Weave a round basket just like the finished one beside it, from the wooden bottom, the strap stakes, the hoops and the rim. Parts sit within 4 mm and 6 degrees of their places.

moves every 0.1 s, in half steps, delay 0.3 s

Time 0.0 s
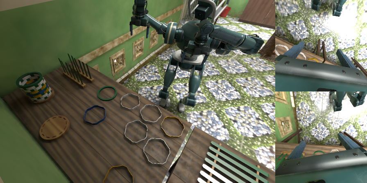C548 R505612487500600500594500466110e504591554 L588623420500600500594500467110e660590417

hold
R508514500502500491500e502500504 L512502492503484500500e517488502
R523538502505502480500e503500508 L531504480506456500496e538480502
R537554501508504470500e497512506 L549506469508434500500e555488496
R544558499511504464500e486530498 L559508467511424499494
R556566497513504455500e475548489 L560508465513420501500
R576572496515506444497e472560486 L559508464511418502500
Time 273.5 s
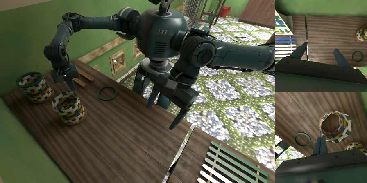C548 R416632369500600500410500455000e410575444 L519594304470592475436500577089e608558332

R500536500e500538500 L500536500e500538500
R500530500e500536500 L500530500e499536502
R500520500e500526500 L500518500e497526501
hold
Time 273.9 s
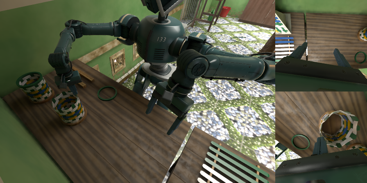C548 R416641369500600500410500455000e410584444 L519602303470592475436500577089e608567332

hold
R500500500
L500504500
hold
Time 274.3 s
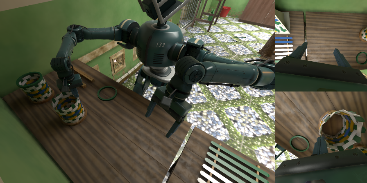C548 R416645369500600500410500455000e410589444 L519606303470592475436500577089e607572332

R500502500500500500515
hold
hold
R500500500
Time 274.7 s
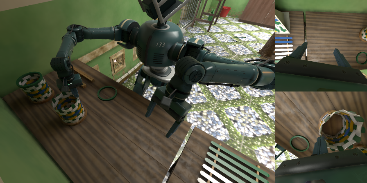C548 R416645369500600500410500455000e410589444 L519607304470592475436500577089e607572332

hold
hold
R505476509
R517456521500496500514
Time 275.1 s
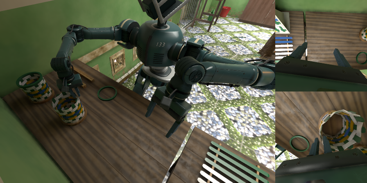C548 R416646369500600500410500455015e410589444 L519607304470592475436500577089e608572332

R539458549498488499500
R557476576496480498523
R563490587495476497500
R564502585495474496521
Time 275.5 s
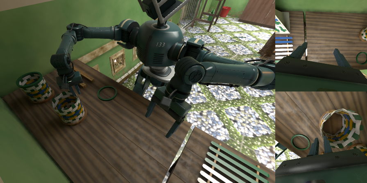C548 R418641371500600500411500455021e409587446 L519607303470592475436500577089e608572332

R556532573497472496500
R551566566498472495516
R546588562498476495500
R545594559498478495512e501532545
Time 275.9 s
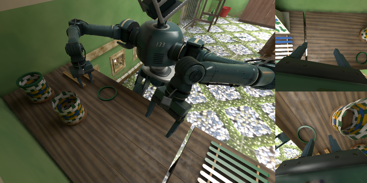C548 R430638388502600496419499441053e407588461 L519607304470592475436500577089e608572332

R544594556497480496500e503530537
R540588550497482496506e504528533
R529574536497486496500e504526520
R516552518499490497500
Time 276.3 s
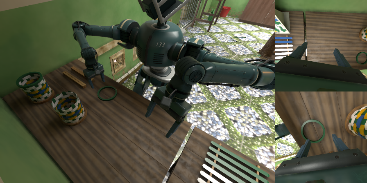C548 R440655401505600495432500427078e406595472 L519607304470592475436500577089e608572332

R507528508
R503510504
hold
hold
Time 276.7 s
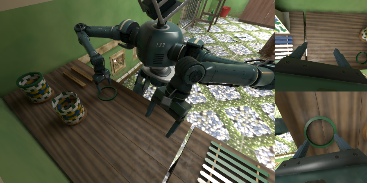C548 R447670409508599494440500420084e407600477 L519607304470592475436500577089e607572332

R501520498
R504538497
R505544498
R504540497
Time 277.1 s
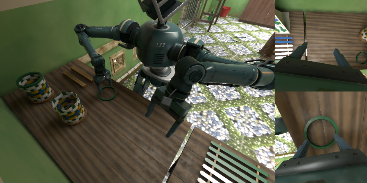C548 R447672409508599494441500419084e407600477 L519607304470592475436500577089e607572332

R503536499
R500530500500500500519
R500516500
hold
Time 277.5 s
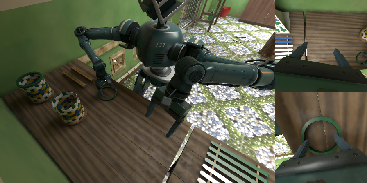C548 R448681409508599494441500419084e407604474 L519607304470592475436500577089e607572332

hold
hold
R500500500
hold
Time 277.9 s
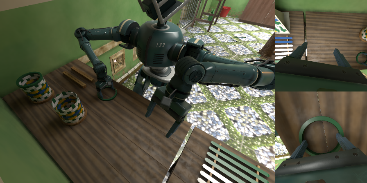C548 R448684409508599494441500419098e407605473 L519607304470592475436500577089e607572332

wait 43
R500496500
R500476500
R500454500
R500446500
R502452501
R502472501
hold
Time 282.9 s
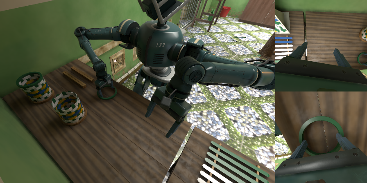C548 R448679409508599494441500419098e407604474 L519607304470592475436500577089e607572332

hold
hold
R501500498
R497496496
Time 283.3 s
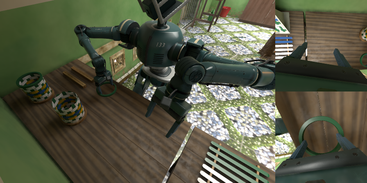C548 R448672409508599494441500419098e407602476 L519607304470592475436500577089e607572332

R488478488500508500500
R474456475500518500500
R460432459499526502500e496470489
R451414448500532500500e498462481 Le499494502
R447406444500534500500
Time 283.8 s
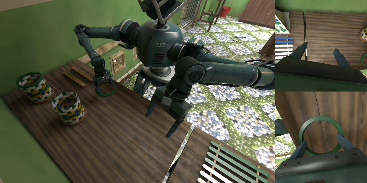C548 R446669407508599494438500422098e407601476 L519607304470592475436500577089e607572332

R445404443500532500500
R442406440500532500500
R443418438500534500500
R441442437499540502500
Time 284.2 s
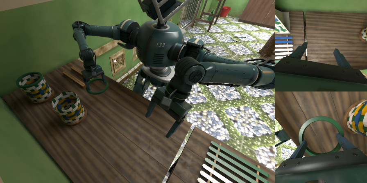C548 R436651396506599492421500438098e406594472 L519607304470592475436500577089e608572332

R440472436499542502500
R429492426500538500500e507486439
R418502417500532500500
R420510418499530502500
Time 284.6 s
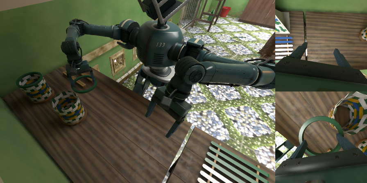C548 R424636383504599491408500462098e407588463 L519607304470592475436500577089e608572332

R427518426499530502500
R449526449499522502500
R473530474499510502500
R489522490
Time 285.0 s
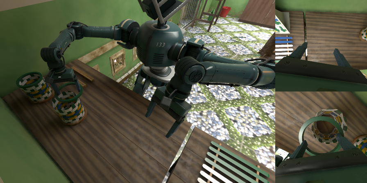C548 R407636366502600491401501486098e409587449 L519607303470592475436500577089e608572332

R497510496499502502500
R498502499
hold
hold
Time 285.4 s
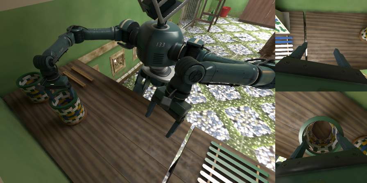C548 R402641361501600490400501493098e411589441 L519607304470592475436500577089e608572332

R499504502
R500508500
R500512500
R500512500
R500514500
